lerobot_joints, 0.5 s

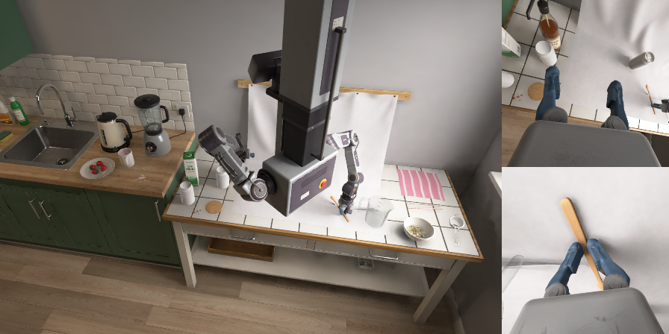R joints 38 70 16 109 -39 32 -62, -49 -370 819, 0 0 -100, 47 88 0, 7. L joints 145 20 43 135 14 18 -33, 356 12 1183, 50 -55 -67, -74 -67 0, 72. Torso joints 707. Base. Camera -693 857 2236, 58 -49 -64, -65 -76 0
{"right_j1.pos": 38.4, "right_j2.pos": 69.7, "right_j3.pos": 16.2, "right_j4.pos": 109.5, "right_j5.pos": -38.7, "right_j6.pos": 31.6, "right_j7.pos": -61.8, "right_grip.pos": 10, "left_j1.pos": 145.3, "left_j2.pos": 19.8, "left_j3.pos": 43.0, "left_j4.pos": 135.4, "left_j5.pos": 13.6, "left_j6.pos": 18.1, "left_j7.pos": -33.2, "left_grip.pos": 100, "t1.pos": 706.8, "forward.pos": 0.0, "left.pos": 0.0, "turn_left.pos": 0.0}

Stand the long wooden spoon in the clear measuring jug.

{"right_j1.pos": 15.4, "right_j2.pos": 54.3, "right_j3.pos": 23.7, "right_j4.pos": 107.9, "right_j5.pos": -59.5, "right_j6.pos": 45.1, "right_j7.pos": -60.5, "right_grip.pos": 12, "left_j1.pos": 145.3, "left_j2.pos": 19.9, "left_j3.pos": 42.9, "left_j4.pos": 135.5, "left_j5.pos": 13.5, "left_j6.pos": 18.2, "left_j7.pos": -33.2, "left_grip.pos": 100, "t1.pos": 706.7, "forward.pos": 0.1, "left.pos": 0.1, "turn_left.pos": 0.0}
